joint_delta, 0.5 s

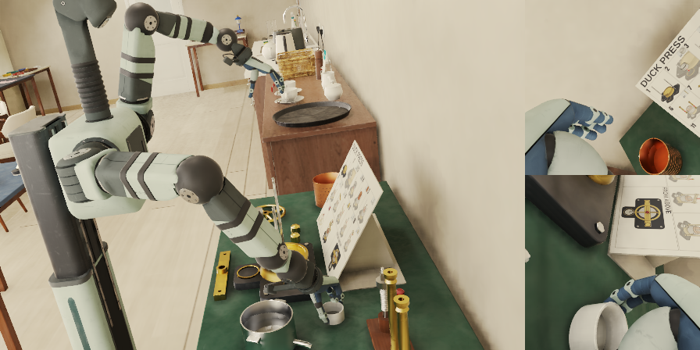R joints 96 29 20 82 -14 1 -93, 557 -212 20, 22 -13 -97, 50 87 0, 51, tips 13 6 104, 20 70 105, 5 70 105, -8 33 55. L joints 166 -7 -47 110 -43 -25 -9, 461 356 447, 0 0 -100, -100 0 0, 81, tips 13 10 103, 18 -89 104, 3 -89 105, -11 -90 102. Torso joints 729. Base. Camera 520 -1229 759, -7 94 -34, 99 1 -15

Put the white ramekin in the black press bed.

R521503496518506501502482t501520498i499489499m500491498r500500495 L500500500500500500500500 B500500500
